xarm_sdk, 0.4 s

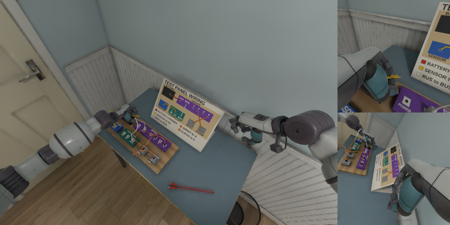R 603 -378 341, 1 0 -100, 77 64 0, 10, tips 24 36 133, 26 80 135, 9 54 93. L 801 175 49, 20 -58 -79, -96 -27 -5, 0, tips 23 -44 133, 28 -67 136, 9 -55 81. Base. Camera 233 -125 910, 60 9 -80, 18 -98 3
right.set_servo_cartesian([602.8, -378.2, 340.8, 179.8, 0.3, 130.0])
right.set_gripper_position(74)
right.move_thumb(24.0, 36.3, 132.9)
right.move_index(26.0, 79.9, 134.9)
right.move_middle(8.7, 54.4, 92.7)
left.set_servo_cartesian([800.5, 174.9, 49.3, -176.2, -37.4, -76.9])
left.set_gripper_position(0)
left.move_thumb(23.4, -43.6, 133.4)
left.move_index(27.7, -66.8, 135.5)
left.move_middle(8.6, -54.6, 80.9)
base.move(0.0, 0.0, 0.0)

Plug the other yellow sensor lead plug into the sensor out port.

right.set_servo_cartesian([602.2, -378.0, 341.1, 179.7, 0.4, 130.0])
right.set_gripper_position(75)
right.move_thumb(24.0, 35.9, 132.8)
right.move_index(26.1, 80.2, 134.8)
right.move_middle(8.7, 54.5, 93.5)
left.set_servo_cartesian([794.5, 182.2, 84.0, -176.1, -29.4, -90.6])
left.move_thumb(26.4, -63.6, 122.4)
left.move_index(31.6, -47.8, 123.5)
left.move_middle(8.6, -55.8, 79.3)
base.move(-0.1, -0.2, 0.0)
